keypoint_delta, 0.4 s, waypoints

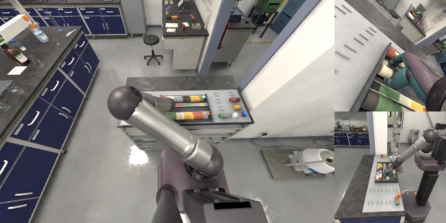R -8 746 477, 0 100 0, -3 0 100, 29, tips 15 25 124, 25 69 125, 7 69 125, -10 42 56, -22 42 51. Base. Camera 797, 0 86 51, 100 0 0

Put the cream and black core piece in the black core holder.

R497506500500500514501500485t503529489i497484495m499484494r500500500l501500500
